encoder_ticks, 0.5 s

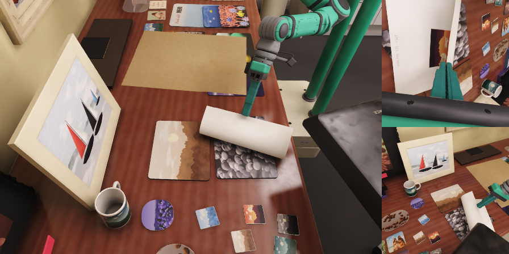R joints 5 -59 -75 138 -41 -71 61, 47 474 111, 25 55 -80, 34 72 60, 1. Camera 216 1123 799, 2 -65 -76, -100 -2 0
2100,1375,1190,3620,1578,1239,2746,1

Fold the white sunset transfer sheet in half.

1970,1366,1303,3654,1606,1286,2797,0
